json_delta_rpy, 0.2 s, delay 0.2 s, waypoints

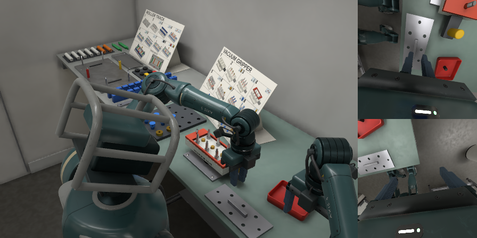R 375 -283 200, 0 0 -100, 0 -100 0, 110. L 409 -21 119, 0 1 -100, 100 -4 0, 22. Base. Camera -160 -534 821, 48 69 -54, 82 -57 -1

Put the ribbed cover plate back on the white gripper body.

{"right": {"position": {"x": 0.3, "y": 0.3, "z": -0.1}}, "left": {"position": {"x": -6.9, "y": -18.1, "z": -56.3}, "rotation": {"roll": -0.3, "pitch": 0.0, "yaw": 0.4}}, "base": {"forward": 0.4, "left": -0.4, "turn_left": 0.0}}
